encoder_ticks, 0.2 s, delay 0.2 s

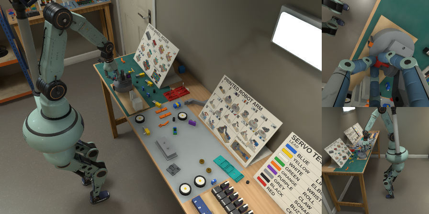R joints -17 9 129 -5 29 22, 351 111 960, 9 3 -100, 100 -1 9, 8, tips 0 -7 146, 14 5 146, -13 6 146. Torso joints 278. Base. Camera -24 -1212 2008, 34 63 -70, 88 -48 -1
1852,2148,3518,1992,2381,2295,8,0,-7,146,14,5,146,-13,6,146,278,0,0,2048

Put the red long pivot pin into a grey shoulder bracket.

1857,2158,3502,1994,2386,2289,0,0,-1,143,5,1,141,-3,1,141,278,0,0,2048
